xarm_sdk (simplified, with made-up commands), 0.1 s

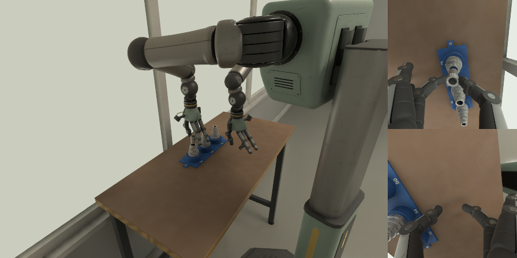R 347 -26 85, -2 0 -100, -100 0 2, 38, tips 0 -29 145, 23 101 131, 0 27 147, -23 102 129. L 484 134 143, -2 0 -100, 100 0 -2, 20, tips 0 20 144, 23 -81 144, 0 -18 146, -23 -84 143. Base. Camera -272 716 645, 71 -55 -44, -63 -77 -5
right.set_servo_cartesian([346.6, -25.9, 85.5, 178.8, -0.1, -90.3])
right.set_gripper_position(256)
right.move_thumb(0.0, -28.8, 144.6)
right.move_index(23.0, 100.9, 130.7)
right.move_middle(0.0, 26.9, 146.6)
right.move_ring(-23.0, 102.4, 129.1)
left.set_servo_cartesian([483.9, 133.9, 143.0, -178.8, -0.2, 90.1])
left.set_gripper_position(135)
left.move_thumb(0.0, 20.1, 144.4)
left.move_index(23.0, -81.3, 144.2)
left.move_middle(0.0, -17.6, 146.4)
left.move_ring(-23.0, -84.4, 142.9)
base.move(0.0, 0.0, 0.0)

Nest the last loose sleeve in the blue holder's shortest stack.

right.set_servo_cartesian([346.7, -26.1, 85.3, 178.8, -0.1, -90.3])
right.move_thumb(0.0, -28.7, 144.6)
right.move_index(23.0, 103.2, 128.5)
right.move_middle(0.0, 26.6, 146.5)
right.move_ring(-23.0, 101.6, 129.8)
left.set_servo_cartesian([484.9, 133.4, 141.2, -177.9, 0.7, 90.6])
left.set_gripper_position(34)
left.move_thumb(0.0, 11.1, 141.2)
left.move_index(23.0, -81.2, 144.2)
left.move_middle(0.0, -3.5, 141.0)
left.move_ring(-23.0, -88.7, 139.9)
base.move(-0.2, 0.1, 0.0)
